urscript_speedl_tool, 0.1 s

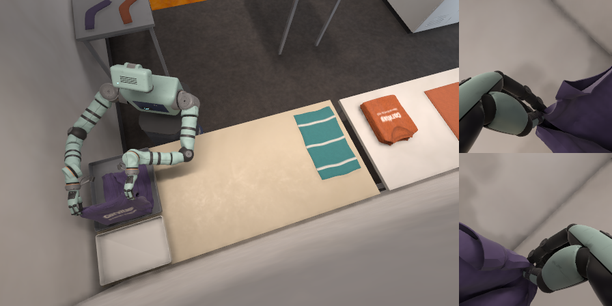R -708 1139 95, 9 77 -63, 10 -63 -77, 0, tips 14 37 102, 19 48 105, 4 45 103. L -468 1139 170, 4 77 -64, -5 64 77, 0, tips 12 -43 101, 19 -48 105, 2 -46 105. Base. Camera 1430, 2 94 34, 100 -3 0

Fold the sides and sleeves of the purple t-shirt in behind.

speedl(in_tool([0.008, 0.086, -0.023, 0.00, 0.00, 0.00]), a=5) # right
rq_move(255) # right
set_thumb([0.000, 0.000, 0.000]) # right
set_index([0.000, 0.000, 0.000]) # right
set_middle([0.000, 0.000, 0.000]) # right
speedl(in_tool([-0.009, -0.082, -0.019, 0.00, 0.00, 0.00]), a=5) # left
rq_move(255) # left
set_thumb([0.000, 0.000, 0.000]) # left
set_index([0.000, 0.000, 0.000]) # left
set_middle([0.000, 0.000, 0.000]) # left
set_base([0.000, 0.000, 0.00])
